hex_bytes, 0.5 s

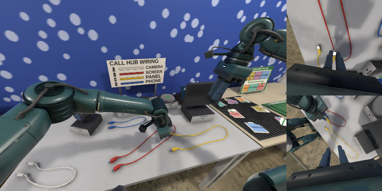R 280 198 322, -19 98 -3, 22 7 97, 24. L 104 428 313, 24 95 18, -15 -15 98, 11. Base. Camera 504, 0 53 85, 100 0 0

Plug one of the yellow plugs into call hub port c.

AD27659D7884A64B33C7797C932705625634B6DFFF800800800
